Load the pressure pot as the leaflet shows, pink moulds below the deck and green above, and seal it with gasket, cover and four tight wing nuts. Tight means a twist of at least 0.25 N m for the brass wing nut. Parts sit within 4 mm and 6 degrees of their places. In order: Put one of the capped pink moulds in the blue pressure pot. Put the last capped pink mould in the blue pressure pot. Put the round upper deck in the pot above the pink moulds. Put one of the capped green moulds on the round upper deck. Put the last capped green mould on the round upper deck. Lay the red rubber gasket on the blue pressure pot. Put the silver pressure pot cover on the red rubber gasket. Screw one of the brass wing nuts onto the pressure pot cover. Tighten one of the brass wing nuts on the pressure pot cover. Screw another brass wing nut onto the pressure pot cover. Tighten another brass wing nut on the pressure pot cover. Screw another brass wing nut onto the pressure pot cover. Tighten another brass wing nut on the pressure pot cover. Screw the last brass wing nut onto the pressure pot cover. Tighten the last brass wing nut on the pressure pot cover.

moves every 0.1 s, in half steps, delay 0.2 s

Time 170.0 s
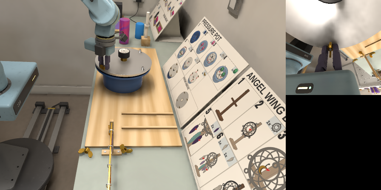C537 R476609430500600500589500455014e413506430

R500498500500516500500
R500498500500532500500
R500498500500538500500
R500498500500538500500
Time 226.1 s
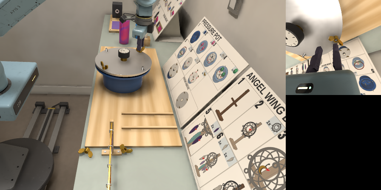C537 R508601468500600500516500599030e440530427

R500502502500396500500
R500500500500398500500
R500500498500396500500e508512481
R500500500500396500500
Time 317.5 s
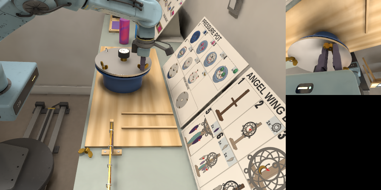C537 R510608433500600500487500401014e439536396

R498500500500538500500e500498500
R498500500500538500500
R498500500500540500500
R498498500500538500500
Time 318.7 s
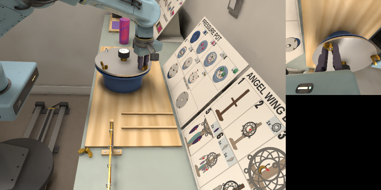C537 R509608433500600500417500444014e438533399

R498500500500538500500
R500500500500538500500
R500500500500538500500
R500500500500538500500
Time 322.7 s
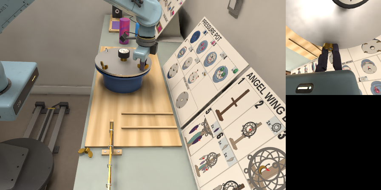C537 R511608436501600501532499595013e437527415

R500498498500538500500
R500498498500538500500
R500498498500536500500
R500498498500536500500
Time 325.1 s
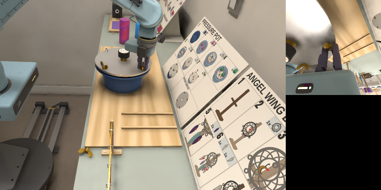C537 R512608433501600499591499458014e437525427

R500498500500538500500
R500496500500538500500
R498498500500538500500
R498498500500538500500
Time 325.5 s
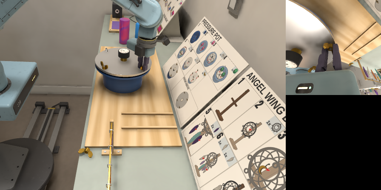C537 R511608433500600500573500431014e436525429

R498498500500538500500
R498498498500536500500
R498498498500538500500
R500498500500538500500
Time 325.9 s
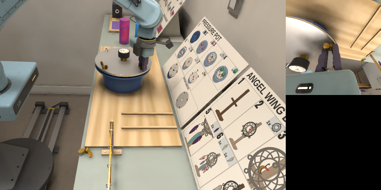C537 R511608433500600500553500415014e436525431

R498498500500538500500
R498498500500538500500
R498498500500538500500
R498498500500536500500e498498504
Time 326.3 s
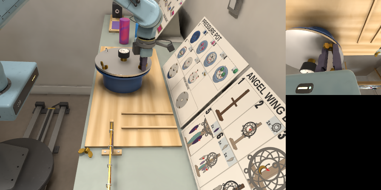C537 R510608433500600500524500403014e436525434

R498498500500528500500
R500498500500520500500
R500498498500512500500
hold
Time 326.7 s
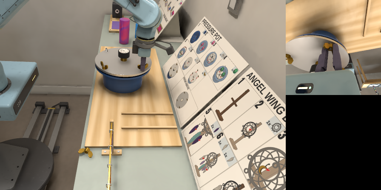C537 R510608433500600500500500400014e435524435

hold
R500498498500500500516
hold
hold
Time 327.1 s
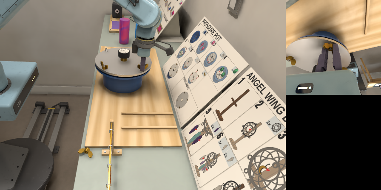C537 R510608433500600500493500400014e435524436

hold
hold
hold
R500496498
R500492496
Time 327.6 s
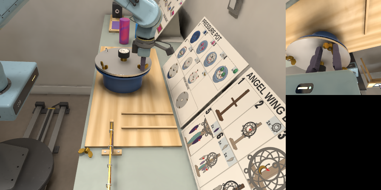C537 R510608432500600500493500400030e435524436

R500482496
R500474498
R500472500
R500478500500492500500
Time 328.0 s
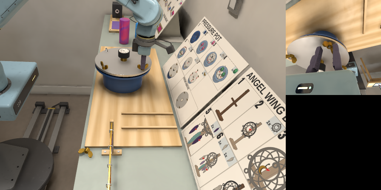C537 R510605432500600500493500400030e435524436

R498490500500456500500
R500498500500418500500
R500502500500400500500
R500500500500394500500
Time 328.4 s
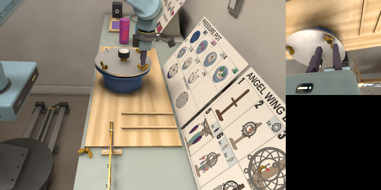C537 R510601432500600500515500401030e433522434

R500500500500396500500e500500466
R502500500500396500500
R500500500500398500500
R500500502500396500500
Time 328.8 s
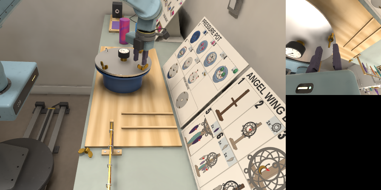C537 R510602432500600500581500441030e433522428

R500500500500396500500
R500500500500394500500
R498500500500396500500
R500500500500398500500e503508470
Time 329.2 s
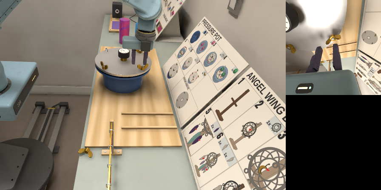C537 R510602432501600500599499516030e434522422

R500500500500398500500
R500500500500396500500
R500500502498396500500
R500500500498396500500
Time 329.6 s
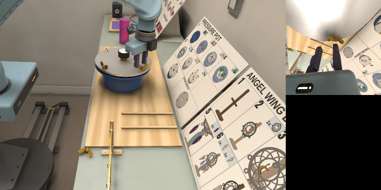C537 R510601431501600501559499580030e434524416

R500500500500394500500e503508470
R500500500500396500500
R500500498500398500500
R500500502500396500500
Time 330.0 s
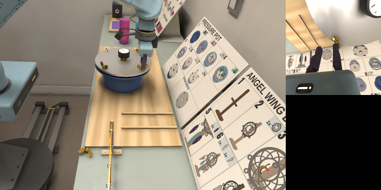C537 R510601432500600500484500599030e435525411

R500502500500396500500
R500502500500398500500e503514474
R500500498500396500500
R500500498500396500500
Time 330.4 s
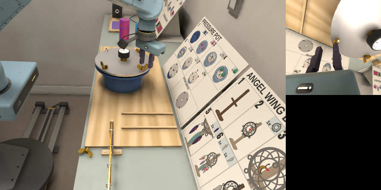C537 R510602432500600500419500559030e436527407

R500500500500398500500
R500500500500396500500
R500500500500396500500
R500500500500396500500e504514478
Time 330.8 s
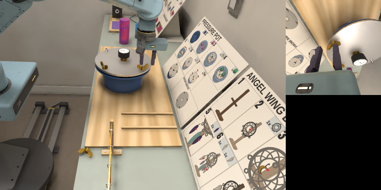C537 R510602432500600500400500495030e437530403

R500500500502398500500
R500502500502400500500
R500500500500400500500
R500500500500404500500
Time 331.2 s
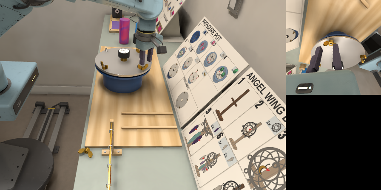C537 R510602432500600500433500426030e437532399

R502504500500436500500
R500508502500474500500
R500516502
R500524502
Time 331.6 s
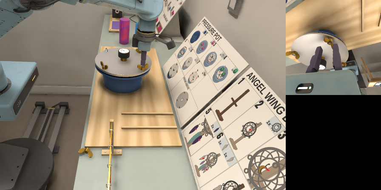C537 R510602432500600500493500400030e438534397

R500526502e507514493
R500520502e507514493
R500510500
R500506502
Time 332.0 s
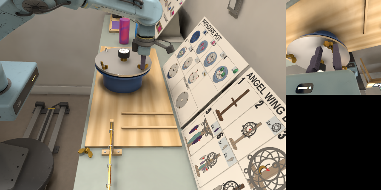C537 R510607432500600500494500400030e439536396

hold
hold
hold
R500500500500500500470
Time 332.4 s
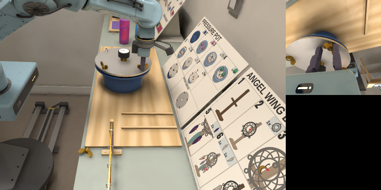C537 R510608432500600500493500400030e440537396

hold
hold
hold
hold
hold
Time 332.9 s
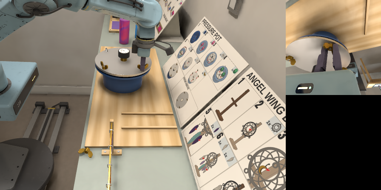C537 R510608432500600500493500400014e440537396

hold
hold
R500500500500508500500
R500500500500518500500
R500500500500526500500
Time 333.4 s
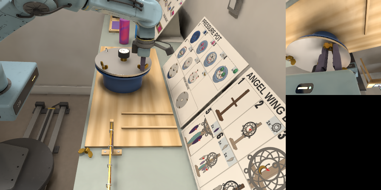C537 R510608433500600500493500400014e440537396

R500500500500534500500
R500500500500538500500
R500500500500538500500
R500500500500538500500
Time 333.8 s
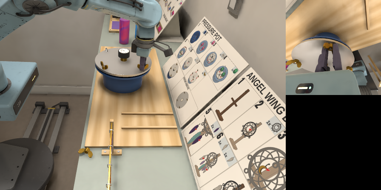C537 R510608433500600500479500402014e439536396

R500500500500538500500
R500500500500538500500
R500500500500538500500
R498500500500538500500e498498500
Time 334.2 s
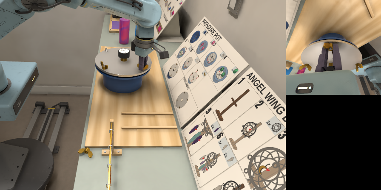C537 R509608433500600500449500414014e439535398

R498500500500538500500
R498500500500538500500
R498500500500538500500
R498500500500538500500
